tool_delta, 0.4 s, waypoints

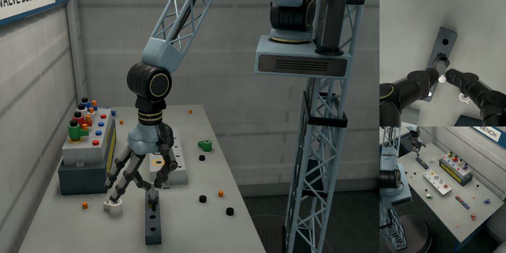R -96 512 820, -1 100 -1, -92 -1 -40, 7, tips 0 -17 175, 30 108 171, 0 13 177, -30 110 168. Base. Camera 684, 0 39 92, 100 -1 0

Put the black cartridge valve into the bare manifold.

R418464469502500420493t500513494i500501499m500480491r500488507 B500500500
